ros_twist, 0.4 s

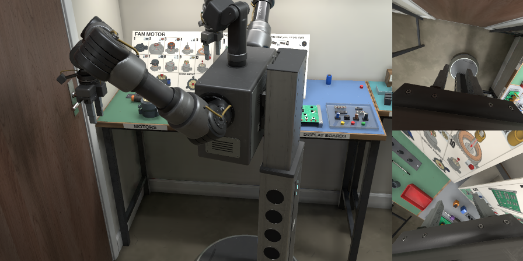R 338 -561 199, 0 -1 -100, -35 -94 1, 69. L 429 279 302, 0 0 -100, 13 -99 0, 39. Base. Camera -332 1289 962, 33 -79 -51, -93 -36 -4

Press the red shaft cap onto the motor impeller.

right_twist: {linear: {x: 0.000, y: 0.000, z: 0.000}, angular: {x: 0.00, y: 0.00, z: 0.00}}
right_gripper: {position: 0.069}
left_twist: {linear: {x: 0.000, y: 0.000, z: 0.000}, angular: {x: 0.00, y: 0.00, z: 0.00}}
left_gripper: {position: 0.039}
cmd_vel: {linear: {x: -0.001, y: 0.000}, angular: {z: -0.605}}
